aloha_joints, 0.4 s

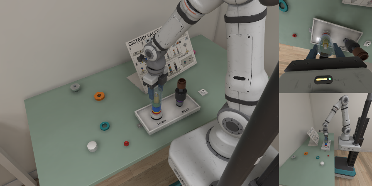R joints -22 9 135 0 36 0, 380 132 977, 0 0 -100, 39 -92 0, 54. Torso joints 520. Base. Camera -195 442 1627, 66 -27 -70, -43 -90 -7
[-0.389, 0.158, 2.362, 0.002, 0.623, -0.008, 0.49, 0.520, 0.000, 0.000, 0.000]

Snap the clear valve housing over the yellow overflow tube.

[-0.389, 0.190, 2.373, 0.002, 0.579, -0.008, 0.40, 0.520, 0.000, 0.000, 0.000]
